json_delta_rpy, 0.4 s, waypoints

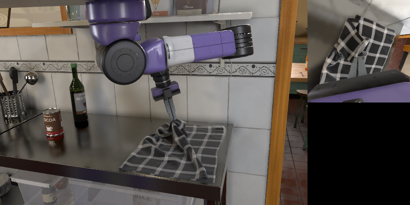R 615 270 987, 21 -8 -97, 94 -25 23, 2. Camera 56 -740 1416, 41 86 -30, 90 -44 -5

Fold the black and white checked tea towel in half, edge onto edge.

{"arm": {"position": {"x": -37.6, "y": 24.4, "z": -45.5}, "rotation": {"roll": 6.0, "pitch": 5.1, "yaw": 9.6}, "grip": 0.04}}
